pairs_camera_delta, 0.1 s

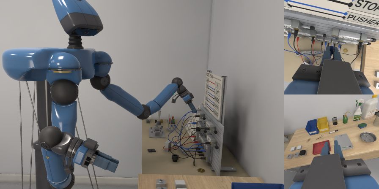R -92 231 925, 91 41 1, -7 17 -98, 19. L 355 107 1951, 54 83 14, 0 17 -99, 14. Base. Camera 785, 3 -98 -17

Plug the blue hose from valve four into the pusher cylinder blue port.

R: position x=+0 y=+0 z=+0 | L: position x=+15 y=+4 z=+0 rotation rx=+0.2 ry=-0.3 rz=+0.6 grip=-14 | base forward=+0 left=+0 turn_left=+0.0
